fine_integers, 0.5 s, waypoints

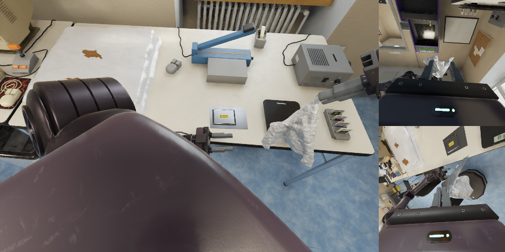R 489 53 1140, -34 51 -79, 39 -68 -62, 2. L 379 168 863, 68 -69 26, 71 71 3, 40. Camera 97 52 1455, 32 38 -87, 77 -64 0
48901,5305,113984,-24096,-6563,2677,155,37855,16810,86268,5356,12184,-6481,3955

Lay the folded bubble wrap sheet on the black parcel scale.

47999,5269,114102,-24630,-3350,1551,0,38461,15568,85929,4139,11391,-5822,3955
